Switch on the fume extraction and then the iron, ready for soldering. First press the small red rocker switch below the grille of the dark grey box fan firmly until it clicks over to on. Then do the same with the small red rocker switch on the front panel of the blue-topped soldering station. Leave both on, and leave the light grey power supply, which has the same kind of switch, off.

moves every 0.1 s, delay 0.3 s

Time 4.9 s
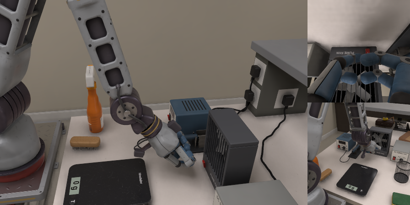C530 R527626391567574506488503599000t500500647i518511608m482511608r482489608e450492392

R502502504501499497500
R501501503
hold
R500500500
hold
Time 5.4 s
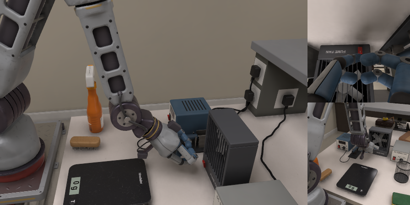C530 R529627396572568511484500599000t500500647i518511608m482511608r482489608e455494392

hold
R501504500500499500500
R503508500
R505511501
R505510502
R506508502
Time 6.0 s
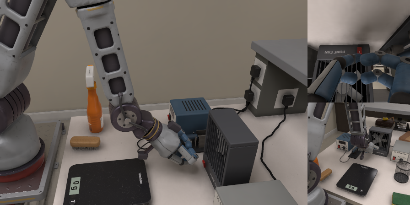C530 R529628396572568512484500599000t500500647i518511608m482511608r482489608e456495392

R507506502
R507504502
R505504502
R504502501
R504501500
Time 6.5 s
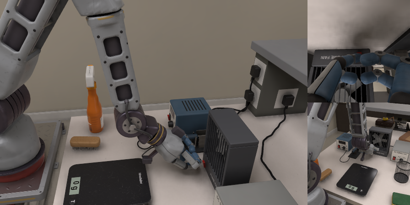C530 R532633397572568512483500599000t500500647i518511608m482511608r482489608e461499392

R503500500
hold
Rt500499500
hold
hold
Rt499499501
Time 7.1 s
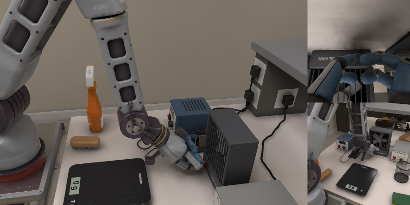C530 R534634397572568512483500599000t501501646i518511608m482511608r482489608e463500392

R501501501
R501502501t499498501
R502502501
R502501500
R502500500
R502500500
hold
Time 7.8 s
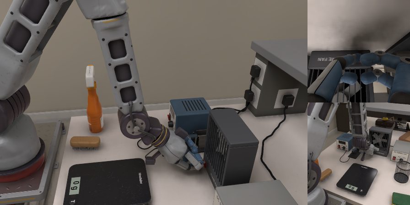C530 R534634398572568512483500599000t500501647i518511608m482511608r482489608e463500392

R502500500
R502500500
Rt499497500
R502500501
R502500501
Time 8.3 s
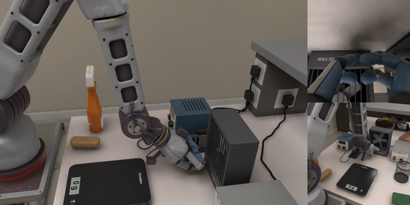C530 R535634398572568512483500599000t500501647i518511608m482511608r482489608e463500393

R503500501t500499500
hold
R503500500
Rt499498501
R502500499
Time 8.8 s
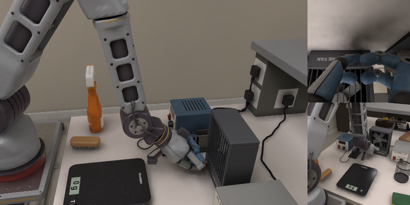C530 R536634398572568512483500599000t500500646i518511608m482511608r482489608e464500393

hold
R502500500
hold
R502500500t500498500
R502500500
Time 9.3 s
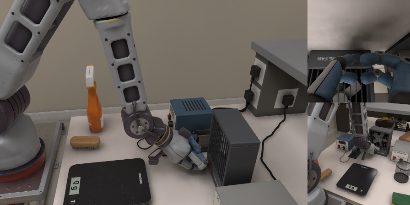C530 R536634398572568512483500599000t500499647i518511608m482511608r482489608e464500393

R502500501
Rt500499500
R501500501t500501500
R502500500
hold
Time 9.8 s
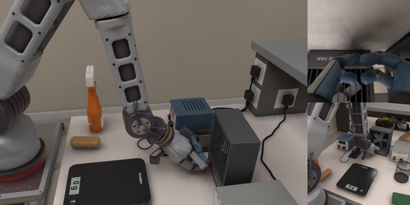C530 R537634398572568512483500599000t500498646i518511608m482511608r482489608e464501393

hold
hold
R498500500
R497500500
R496499501
R497498502
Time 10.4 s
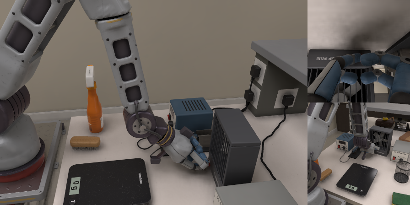C530 R538634398572568512483500599000t500500646i518511608m482511608r482489608e464501393

R499498503
R501498503
hold
hold
hold
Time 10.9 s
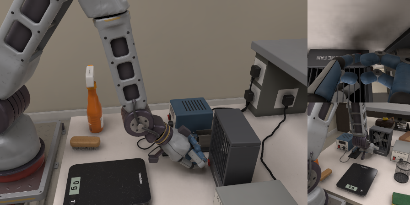C530 R536633399572568512483500599000t500500646i518511608m482511608r482489608e463500393

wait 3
R501500500
R502499500
R502499500
R502499500
hold
R502500500
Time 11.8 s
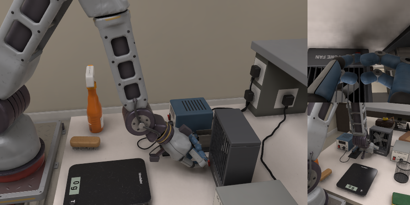C530 R537633399572568512483500599000t500500646i518511608m482511608r482489608e463500394

hold
R502499500
Rt499500501
R502499500
R502500500
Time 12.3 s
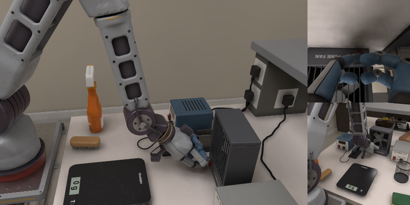C530 R538633399572568512483500599000t501500646i518511608m482511608r482489608e463500394

R502500500t500499501
Rt500499500
hold
Rt500499500
hold
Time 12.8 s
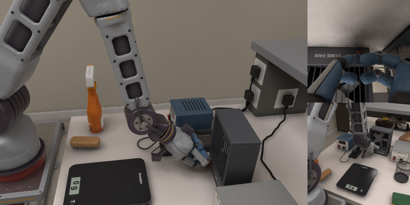C530 R538632399572568512483500599000t500501647i518511608m482511608r482489608e463500394

hold
hold
Rt500499500
hold
hold
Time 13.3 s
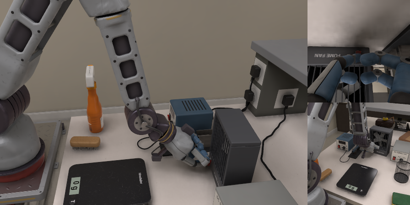C530 R538632399572568512483500599000t500500647i518511608m482511608r482489608e463500394

Rt500499500
hold
hold
hold
Rt500499501
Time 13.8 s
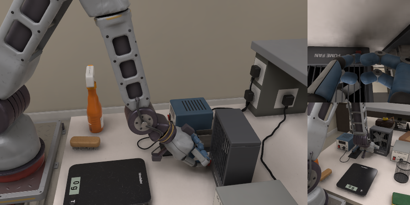C530 R538632399572568512483500599000t500500646i518511608m482511608r482489608e463500394

hold
hold
hold
hold
hold
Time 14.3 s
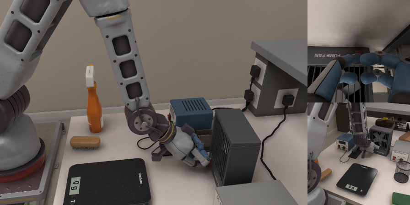C530 R538632399572568512483500599000t500500647i518511608m482511608r482489608e463500394

hold
hold
hold
hold
hold
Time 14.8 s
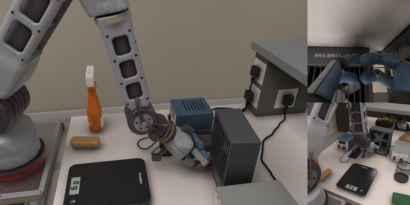C530 R538632399572568512483500599000t500500647i518511608m482511608r482489608e463500394

hold
hold
hold
Rt500499500
hold
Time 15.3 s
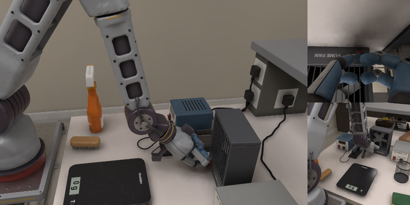C530 R538632399572568512483500599000t500500647i518511608m482511608r482489608e463500394

hold
Rt500500501
hold
hold
hold
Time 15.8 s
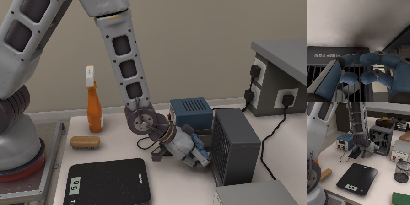C530 R538632399572568512483500599000t500500647i518511608m482511608r482489608e463500394

Rt500499500
hold
hold
Rt500499500
hold
